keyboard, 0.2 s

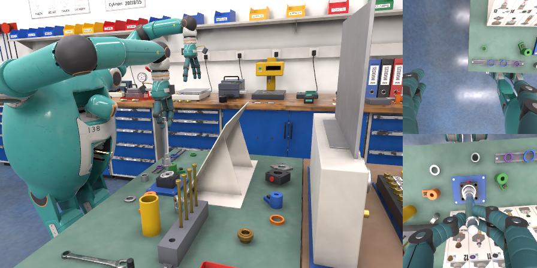R -137 220 954, 0 100 0, 34 0 94, 8, tips 0 -13 144, 12 11 146, -12 13 146. L -50 94 1357, 0 100 0, -34 0 -94, 126, tips 0 75 145, 12 -74 147, -12 -74 147. Base. Camera 457, -1 26 96, 100 4 0

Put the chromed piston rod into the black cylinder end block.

R> a1 f1 s1 l1 x8
